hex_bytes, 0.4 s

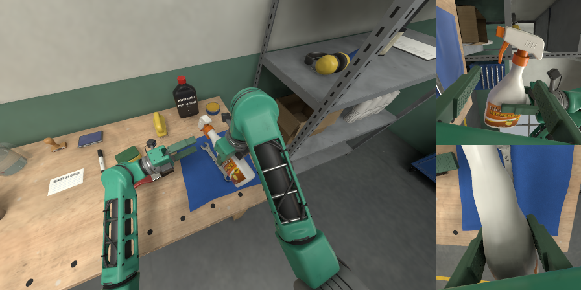R 31 438 246, -15 98 12, 81 6 59, 55. L -85 421 288, 87 -1 49, 13 -96 -25, 84. Base. Camera 606, 0 82 57, 100 0 0

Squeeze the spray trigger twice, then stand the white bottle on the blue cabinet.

7778318187426E98BC8F67C47C388084185B6CF317800800800
